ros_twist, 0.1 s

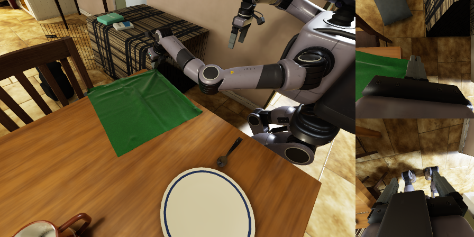R 403 18 889, 0 0 -100, 0 -100 0, 94. L 655 365 785, 45 -9 -89, -20 -98 0, 2. Camera 40 888 1278, 42 -51 -75, -73 -68 6

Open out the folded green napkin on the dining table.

right_twist: {linear: {x: 0.000, y: 0.000, z: 0.000}, angular: {x: 0.00, y: 0.00, z: 0.00}}
right_gripper: {position: 0.094}
left_twist: {linear: {x: -0.004, y: -0.044, z: -0.016}, angular: {x: 0.00, y: 0.00, z: 0.00}}
left_gripper: {position: 0.000}
